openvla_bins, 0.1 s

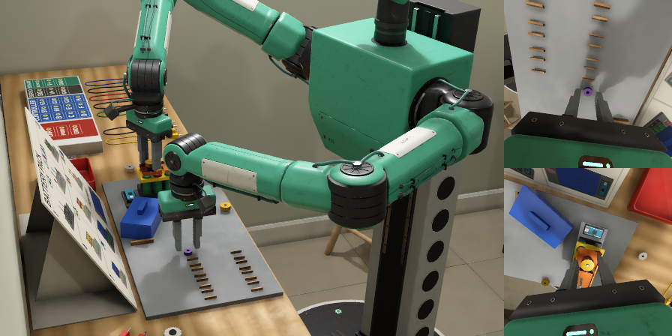R -236 -16 1759, -3 89 46, -71 -34 62, 36. L -135 157 1590, -3 89 46, -95 12 -29, 28. Camera 1767, 3 -89 -46

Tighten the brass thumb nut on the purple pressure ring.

128 128 128 129 107 118 83 128 128 128 128 128 128 65
